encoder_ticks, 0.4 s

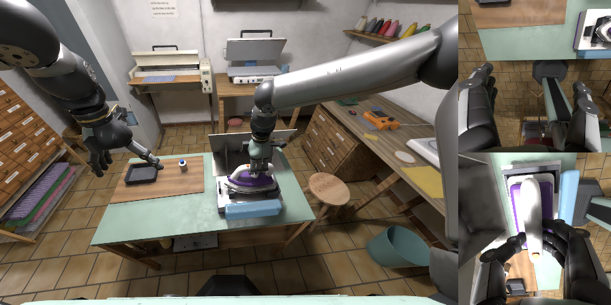R joints 123 18 -128 103 -58 25 -14, 526 -107 230, 0 0 -100, -100 -10 0, 22, tips 0 -21 144, 23 19 146, 0 19 146, -23 19 146. L joints 148 51 -121 126 -84 36 -113, 407 267 382, 0 0 -100, 0 -100 0, 126, tips 0 76 145, 23 -74 147, 0 -74 147, -23 -74 147. Torso joints 757. Base. Camera 138 0 705, 70 -1 -71, -1 -100 0
3448,2258,592,3222,1392,2328,1884,22,0,-21,144,23,19,146,0,19,146,-23,19,146,3727,2630,670,3486,1093,2463,768,126,0,76,145,23,-74,147,0,-74,147,-23,-74,147,757,0,0,2048

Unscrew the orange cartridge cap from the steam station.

3480,2264,606,3223,1371,2359,1878,7,0,9,129,23,2,139,0,2,139,-23,2,139,3727,2631,670,3488,1094,2462,769,126,0,76,145,23,-74,147,0,-74,147,-23,-74,147,757,0,0,2048
